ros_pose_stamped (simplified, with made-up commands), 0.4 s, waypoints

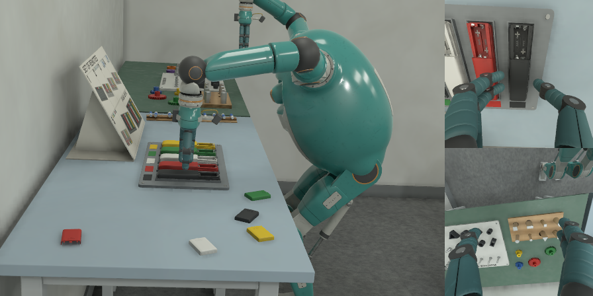R 283 -421 230, 0 0 -100, 0 100 0, 126, tips 0 -75 146, 12 74 147, -12 74 147. L 438 647 59, 3 0 -100, -6 100 0, 48, tips 0 33 145, 12 -32 147, -12 -32 147. Base. Camera 347 2093 537, 0 -96 -29, -100 -2 6
right_pose: {position: {x: 0.2830, y: -0.4206, z: 0.2297}, orientation: {x: 0.000, y: 1.000, z: -0.001, w: 0.000}}
right_gripper: {position: 0.1261}
right_thumb: {thumb_x: 0.0000, thumb_y: -0.0749, thumb_z: 0.1456}
right_index: {index_x: 0.0115, index_y: 0.0736, index_z: 0.1467}
right_middle: {middle_x: -0.0115, middle_y: 0.0736, middle_z: 0.1467}
left_pose: {position: {x: 0.4381, y: 0.6467, z: 0.0586}, orientation: {x: -0.029, y: 0.999, z: -0.002, w: 0.017}}
left_gripper: {position: 0.0478}
left_thumb: {thumb_x: 0.0000, thumb_y: 0.0329, thumb_z: 0.1452}
left_index: {index_x: 0.0115, index_y: -0.0321, index_z: 0.1467}
left_middle: {middle_x: -0.0115, middle_y: -0.0319, middle_z: 0.1470}
base: {forward: 0.0000, left: 0.0000, turn_left: 0.000}

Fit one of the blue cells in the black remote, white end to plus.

right_pose: {position: {x: 0.2830, y: -0.4206, z: 0.2296}, orientation: {x: 0.000, y: 1.000, z: -0.001, w: 0.000}}
left_pose: {position: {x: 0.4394, y: 0.6462, z: 0.1014}, orientation: {x: -0.029, y: 1.000, z: -0.002, w: -0.001}}
left_gripper: {position: 0.0481}
left_thumb: {thumb_x: 0.0000, thumb_y: 0.0331, thumb_z: 0.1452}
left_index: {index_x: 0.0115, index_y: -0.0323, index_z: 0.1467}
left_middle: {middle_x: -0.0115, middle_y: -0.0321, middle_z: 0.1469}
base: {forward: 0.0001, left: -0.0004, turn_left: 0.000}
